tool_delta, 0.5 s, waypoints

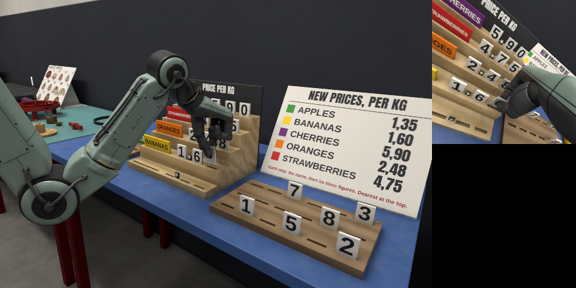R -6 252 722, 8 99 8, 71 -12 69, 0, tips 19 42 149, 22 63 150, 8 52 82, -14 49 72. Base. Camera 369, 1 31 95, 100 -2 0

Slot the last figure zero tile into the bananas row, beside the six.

R497502520503501505500t501506498i500500499m500500500r500500500 B500500500
